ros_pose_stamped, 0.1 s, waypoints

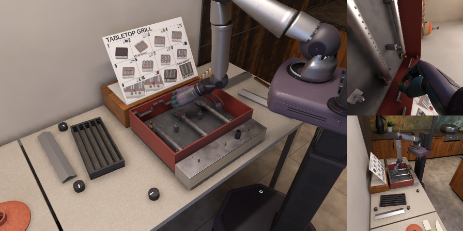R 538 55 95, 67 -27 -70, 37 93 0, 2, tips 17 34 125, 16 58 126, 7 44 67, -10 41 59, -22 40 54. Base. Camera 57 907 833, 39 -67 -64, -86 -51 1
pose: {position: {x: 0.5384, y: 0.0547, z: 0.0945}, orientation: {x: 0.173, y: 0.905, z: -0.074, w: 0.382}}
gripper: {position: 0.0015}
thumb: {thumb_x: 0.0166, thumb_y: 0.0342, thumb_z: 0.1247}
index: {index_x: 0.0158, index_y: 0.0576, index_z: 0.1263}
middle: {middle_x: 0.0068, middle_y: 0.0437, middle_z: 0.0672}
ring: {ring_x: -0.0102, ring_y: 0.0415, ring_z: 0.0595}
little: {little_x: -0.0218, little_y: 0.0400, little_z: 0.0541}
base: {forward: 0.0000, left: 0.0000, turn_left: 0.000}

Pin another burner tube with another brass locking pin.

pose: {position: {x: 0.5382, y: 0.0537, z: 0.0874}, orientation: {x: 0.134, y: 0.913, z: -0.048, w: 0.383}}
gripper: {position: 0.0000}
thumb: {thumb_x: 0.0167, thumb_y: 0.0395, thumb_z: 0.1229}
index: {index_x: 0.0166, index_y: 0.0521, index_z: 0.1248}
middle: {middle_x: 0.0068, middle_y: 0.0437, middle_z: 0.0674}
ring: {ring_x: -0.0106, ring_y: 0.0417, ring_z: 0.0587}
little: {little_x: -0.0215, little_y: 0.0413, little_z: 0.0525}
base: {forward: 0.0000, left: 0.0002, turn_left: 0.000}
